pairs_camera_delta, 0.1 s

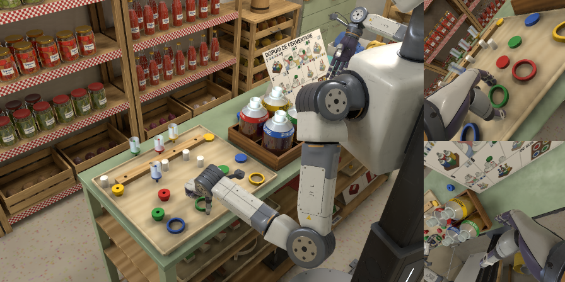R 487 -300 1541, -48 76 -44, -2 50 87, 96, tips 15 -12 123, 21 106 124, 4 106 125, -13 107 122, -28 104 102. L -30 205 1283, 0 80 61, 38 56 -74, 71, tips 15 -4 124, 24 -90 126, 6 -90 125, -10 -40 66, -21 -39 59. Base. Camera 963, 0 -80 -61

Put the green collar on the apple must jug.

R: position x=+0 y=+0 z=+0 | L: position x=+0 y=+1 z=+1 grip=+1 thumb thumb_x=+0 thumb_y=+1 thumb_z=+0 index index_x=+0 index_y=+0 index_z=+0 middle middle_x=+0 middle_y=+0 middle_z=+0 ring ring_x=+0 ring_y=+0 ring_z=+0 little little_x=+0 little_y=+0 little_z=+0 | base forward=+0 left=+0 turn_left=+0.0
